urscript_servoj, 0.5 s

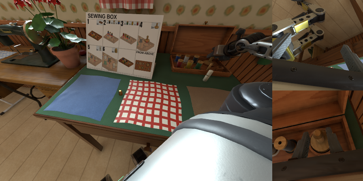R joints 79 120 -88 91 -106 35 28, 280 -758 843, 55 -54 -63, -70 -71 0, 36. L joints 69 119 -51 134 133 -94 -81, 191 334 893, -8 -36 -93, 97 -23 0, 110. Torso joints 230. Base. Head -35 46. Camera 106 -46 1105, 57 -40 -72, -57 -82 0
servoj([1.3791, 2.0863, -1.5300, 1.5910, -1.8560, 0.6077, 0.4925]) # right
rq_move(171) # right
servoj([1.2009, 2.0683, -0.8845, 2.3377, 2.3276, -1.6433, -1.4139]) # left
rq_move(0) # left
set_torso([0.230])
set_base([0.000, 0.000, 0.0000])
set_head([-0.6123, 0.8035])

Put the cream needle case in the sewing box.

servoj([1.3497, 2.2051, -1.3173, 1.7768, -1.7741, 0.9139, 0.5021]) # right
servoj([1.2005, 2.0684, -0.8864, 2.3388, 2.3262, -1.6414, -1.4144]) # left
set_base([0.000, 0.000, 0.0002])
